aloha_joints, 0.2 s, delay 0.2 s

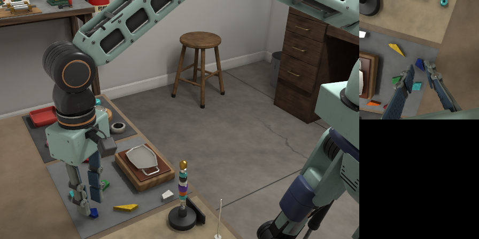R joints 17 61 34 67 -34 61 -118, 661 2 42, 0 0 -100, 69 73 0, 28. Torso joints 405. Base. Camera 638 557 548, -24 -82 -52, -96 27 1
[0.301, 1.071, 0.589, 1.167, -0.595, 1.065, -2.059, 0.20, 0.405, 0.000, 0.000, 0.000]

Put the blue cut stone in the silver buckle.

[0.300, 1.085, 0.582, 1.169, -0.599, 1.049, -2.056, 0.20, 0.405, 0.000, 0.000, 0.000]
